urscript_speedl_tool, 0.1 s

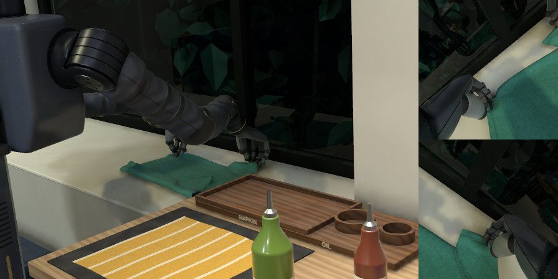R 77 639 1960, 0 100 1, 75 -1 66, 0, tips 15 52 117, 21 57 124, 4 55 123, -12 55 122, -28 57 109. L -149 638 2114, 1 100 1, -75 2 -66, 0, tips 16 -44 121, 21 -59 125, 4 -56 124, -12 -54 121, -28 -56 109. Base. Camera 652, -2 27 96, 100 7 0

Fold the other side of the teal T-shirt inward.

speedl(in_tool([-0.001, -0.009, 0.004, 0.00, 0.00, 0.00]), a=5) # right
rq_move(255) # right
set_thumb([0.006, 0.030, -0.015]) # right
set_index([-0.001, -0.016, -0.004]) # right
set_middle([0.004, -0.012, -0.005]) # right
set_ring([0.000, 0.000, 0.000]) # right
set_little([0.000, 0.000, 0.000]) # right
speedl(in_tool([-0.002, 0.010, 0.000, 0.00, 0.00, 0.00]), a=5) # left
rq_move(255) # left
set_thumb([0.005, -0.032, -0.020]) # left
set_index([-0.002, 0.019, -0.010]) # left
set_middle([-0.001, 0.012, -0.005]) # left
set_ring([0.000, 0.000, 0.000]) # left
set_little([0.000, 0.000, 0.000]) # left
set_base([0.000, 0.000, 0.00])
